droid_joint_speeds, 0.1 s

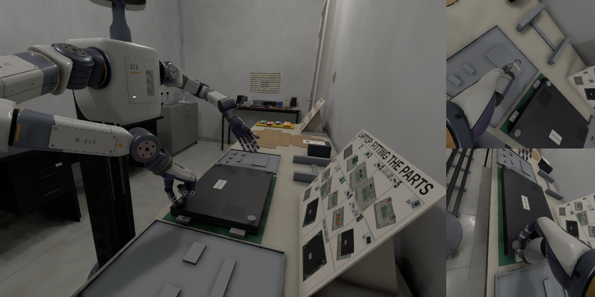R joints 56 72 -88 126 67 -36 -4, 385 -193 37, -1 1 -100, 49 87 0, 7, tips 11 33 124, 18 63 126, 7 45 70, -10 42 62, -22 41 56. L joints 6 78 -29 127 53 -43 129, 465 257 110, 30 -81 -50, -54 -58 61, 30, tips 56 -104 74, 27 -143 97, 4 -154 102, -18 -145 97, -40 -123 85. Torso joints 718. Base. Camera 688 -690 380, -31 90 -30, 94 33 3

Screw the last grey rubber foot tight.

[0.00, 0.00, 0.00, 0.00, -0.01, 0.00, 0.01, 1.00, -0.006, -0.052, 0.014, -0.012, 0.048, 0.017, 0.000, 0.000, 0.000, 0.000, 0.000, 0.000, 0.000, 0.000, 0.000, 0.00, 0.01, 0.00, 0.00, 0.00, 0.01, 0.00, 0.69, 0.000, 0.000, 0.000, 0.000, 0.000, 0.000, 0.000, 0.000, 0.000, 0.000, 0.000, 0.000, 0.000, 0.000, 0.000, 0.000, 0.000, 0.000, 0.00]
